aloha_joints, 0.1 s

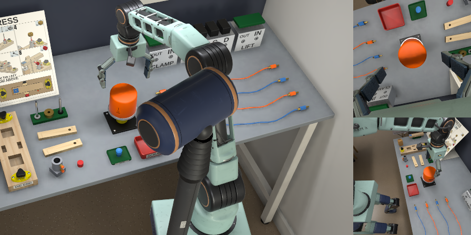R joints -15 23 12 88 -4 69 13, 497 203 1050, 0 1 -100, -25 97 1, 138. Torso joints 329. Base. Camera -798 423 2427, 62 -20 -76, -17 -98 12
[-0.253, 0.401, 0.204, 1.541, -0.077, 1.209, 0.219, 1.00, 0.329, 0.000, 0.000, 0.000]

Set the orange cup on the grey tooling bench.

[-0.259, 0.399, 0.202, 1.546, -0.085, 1.204, 0.227, 0.81, 0.329, 0.000, 0.000, 0.000]
